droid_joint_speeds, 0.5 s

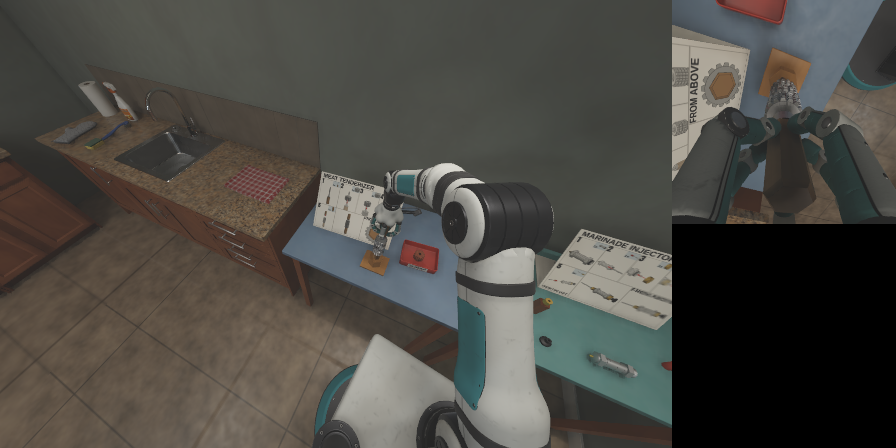R joints -36 42 88 0 51 -118, 550 352 268, 0 0 -100, -90 45 0, 24, tips 0 -18 145, 19 -7 147, 11 18 147, -11 16 146, -17 -5 145. Torso joints 903. Base. Camera 6 230 982, 52 33 -79, 54 -84 0

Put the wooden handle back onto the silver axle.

[0.00, 0.02, 0.00, -0.01, -0.02, -1.60, 0.85, 0.000, 0.000, 0.002, 0.000, 0.002, 0.000, 0.002, -0.002, 0.000, 0.000, 0.000, 0.000, -0.001, -0.001, 0.002, 0.000, 0.000, 0.000, 0.000]
